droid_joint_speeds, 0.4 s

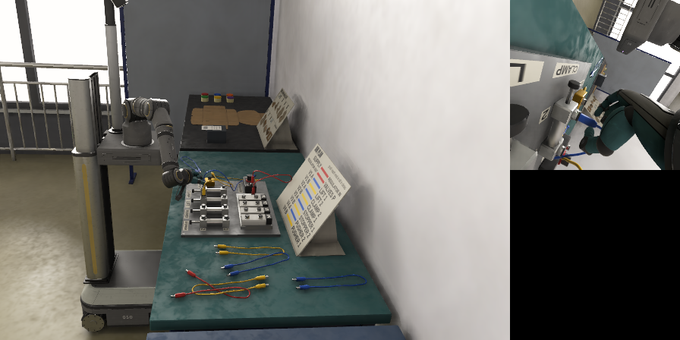R joints 60 69 -10 68 -120 -105 -40, 377 -292 76, 85 33 -41, -32 94 8, 13, tips 14 21 91, 14 57 92, 5 36 62. Torso joints 594. Base. Camera 387 -1957 832, 11 92 -39, 99 -10 6

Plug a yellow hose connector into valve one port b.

[-0.09, -0.59, -0.18, 0.55, 0.00, 0.15, 0.26, 0.84, 0.000, 0.000, 0.000, 0.000, 0.000, 0.000, 0.000, 0.000, 0.000, 0.000, 0.000, 0.000, 0.000]
